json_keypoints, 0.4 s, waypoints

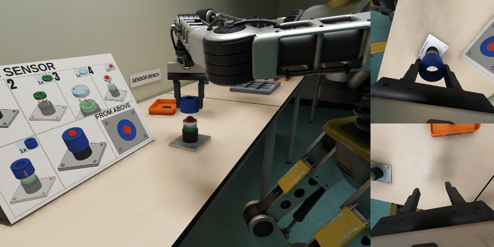R 323 -347 152, 0 0 -100, -6 -100 0, 64. L 396 -118 124, 0 0 -100, 96 -27 0, 55. Base. Camera 429 561 320, -3 -93 -35, -100 4 -3
{"right": {"points": [322.3, -346.9, 272.0, 325.1, -304.8, 152.1, 319.9, -388.3, 151.9]}, "left": {"points": [395.7, -118.2, 244.0, 431.7, -128.7, 124.0, 359.6, -108.2, 124.0]}, "base": [0.0, 0.0, 0.000]}

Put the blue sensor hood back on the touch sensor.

{"right": {"points": [322.5, -346.6, 271.6, 325.2, -305.0, 151.5, 319.8, -388.5, 151.6]}, "left": {"points": [395.7, -118.9, 236.0, 427.7, -128.4, 116.0, 364.0, -110.3, 115.9]}, "base": [-0.2, 0.0, 0.000]}
